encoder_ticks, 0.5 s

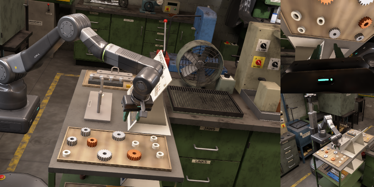R joints 27 59 37 19 101 49, 626 -276 113, -12 41 -90, -96 -26 1, 44. Torso joints 480. Base. Camera 540 -1416 737, 9 91 -41, 99 -3 13
2352,2714,2469,2260,3202,2605,44,480,0,0,2048

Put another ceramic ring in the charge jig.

2383,2793,2386,2280,3171,2681,44,480,0,0,2048
